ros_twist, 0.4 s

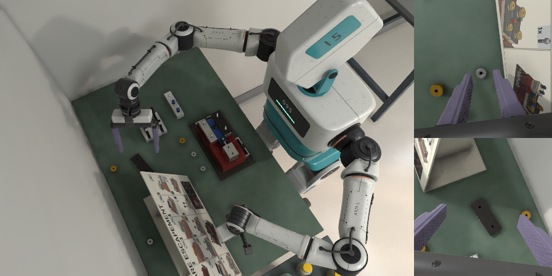R 616 -205 972, 20 35 -92, 86 -51 -1, 122. L 461 217 866, 0 0 -100, 100 -3 0, 36. Base. Camera 633 356 2118, -20 -37 -91, -87 50 -1

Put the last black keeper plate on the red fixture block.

right_twist: {linear: {x: 0.080, y: 0.029, z: -0.022}, angular: {x: 0.12, y: -0.07, z: 0.28}}
right_gripper: {position: 0.122}
left_twist: {linear: {x: 0.000, y: 0.000, z: 0.000}, angular: {x: 0.00, y: 0.00, z: 0.00}}
left_gripper: {position: 0.036}
cmd_vel: {linear: {x: 0.000, y: 0.000}, angular: {z: 0.000}}
